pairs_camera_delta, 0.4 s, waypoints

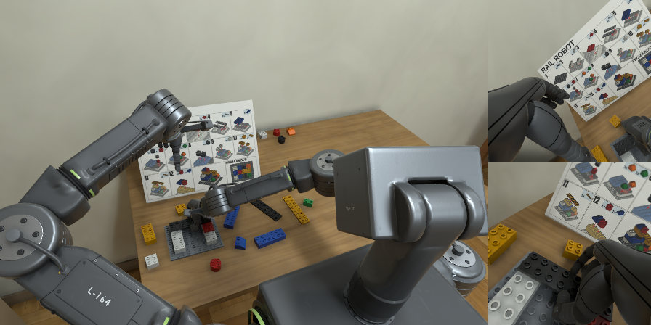R -168 190 944, -33 82 47, -36 -57 74, 16, tips 15 19 91, 14 59 91, 5 37 53, -8 36 47, -18 35 42. L -174 -18 746, -4 77 64, 37 61 -70, 81, tips 13 10 103, 18 -89 104, 3 -90 105, -11 -90 102, -24 -88 86. Base. Camera 789, 4 -76 -64

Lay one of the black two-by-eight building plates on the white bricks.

R: position x=-1 y=+3 z=+1 rotation rx=+0.0 ry=+0.0 rz=+0.0 grip=-3 thumb thumb_x=+0 thumb_y=+0 thumb_z=+1 index index_x=+0 index_y=-1 index_z=+0 middle middle_x=+0 middle_y=+0 middle_z=+0 ring ring_x=+0 ring_y=-1 ring_z=+1 little little_x=+0 little_y=+0 little_z=+0 | L: position x=+0 y=+0 z=+0
